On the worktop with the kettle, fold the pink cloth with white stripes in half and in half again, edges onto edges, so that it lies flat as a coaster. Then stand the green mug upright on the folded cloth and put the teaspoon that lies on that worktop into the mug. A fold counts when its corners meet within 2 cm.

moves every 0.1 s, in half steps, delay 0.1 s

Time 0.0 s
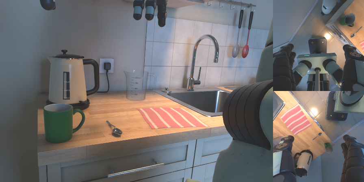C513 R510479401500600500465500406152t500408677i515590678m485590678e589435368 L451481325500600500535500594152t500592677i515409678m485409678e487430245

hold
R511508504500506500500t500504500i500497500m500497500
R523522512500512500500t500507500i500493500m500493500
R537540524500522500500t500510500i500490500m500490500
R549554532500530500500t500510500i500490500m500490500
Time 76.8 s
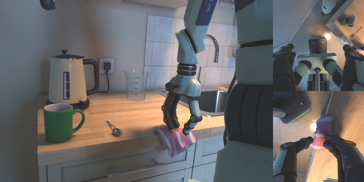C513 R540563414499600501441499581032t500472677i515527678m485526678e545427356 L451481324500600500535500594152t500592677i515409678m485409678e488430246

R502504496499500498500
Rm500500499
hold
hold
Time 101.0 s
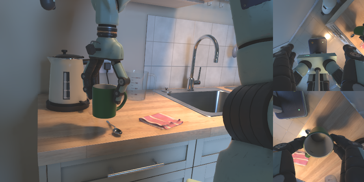C513 R479539410499600500414499551069t500453676i515544678m485545678e548430369 L451481325500600500535500594152t500592677i515409678m485409678e487430246

R598498555
R597498554
R597498554
R597498557
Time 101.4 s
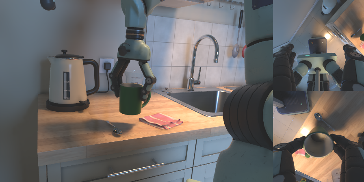C513 R500539422499600500414499551069t500453676i515544678m485545678e563431372 L451481325500600500535500594152t500592677i515409678m485409678e487430246

R592500555
R588504550
R572516541e518504506
R548534528e490500506
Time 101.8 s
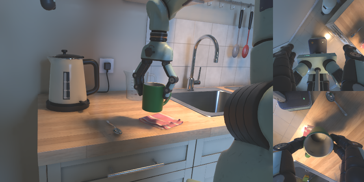C513 R520540434499600500414499551069t500453676i515544678m485545678e573433373 L451481325500600500535500594152t500592677i515409678m485409678e487430246

R523542514e469498503
R510536505
R504528502
R503522500
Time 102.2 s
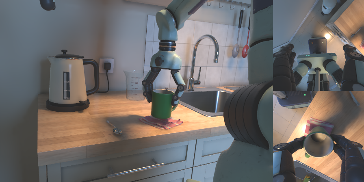C513 R527547437500600500414500551069t500453676i515544678m485545678e569432374 L451481325500600500535500594152t500592677i515409678m485409678e488430245

R500516500
hold
R500500500
hold
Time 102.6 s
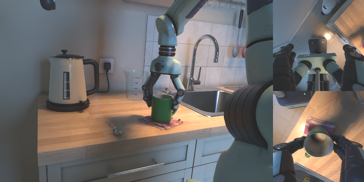C513 R527551438500600500414500551069t500453676i515544678m485545678e565432374 L451481325500600500535500594152t500592677i515409678m485409678e488430246

hold
R500500500t500517497i500486498m500486498
Rt500510501i500494501m500493501
Rt500491505i500510504m500509504
Rt500468504i500531504m500530504
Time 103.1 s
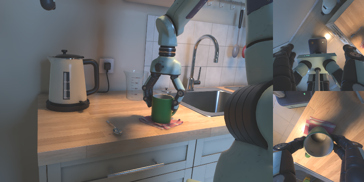C513 R527551438500600500414500552070t500452677i515544678m485545678e564432374 L451481325500600500535500594152t500592677i515409678m485409678e488430246

Rt500460499i500537500m500537500
Rt500469496i500530497m500530497
Rt500484496i500517496m500517496
Rt500493498i500512497m500511497
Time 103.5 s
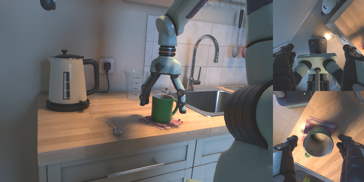C513 R527551438500600500414500551140t500416679i515579681m485579681e564432374 L451481325500600500535500594152t500592677i515409678m485409678e488430246

Rt500496499
hold
R499492498t500502500i500497500m500497500
R499474498t500506500i500492500m500493500
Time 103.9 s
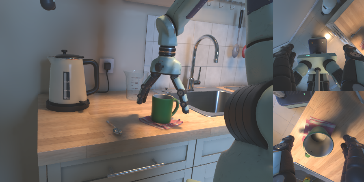C513 R527551438500600500414500552152t500409677i515590678m485589678e564432374 L451481325500600500535500594152t500592677i515409678m485409678e488430246

R500454500t500509500i500489500m500490500
R500434500t500511500i500489500m500490500
R486430496500494500500t500509500i500490500m500490500
R455444488499480498500t500508500i500490500m500489500
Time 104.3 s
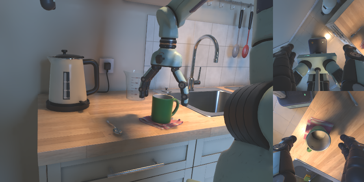C513 R527542438500600501414499551138t500418677i515578678m485579678e574433373 L451481325500600500535500594152t500592677i515409678m485409678e488430246

R432464482499468498500t500506500i500489500m500489500
R432482482499462498500t500506500i500489500m500489500
R444494485500462500500t500506500i500489500m500489500
R449498486500462500500t500507499i500489500m500489500
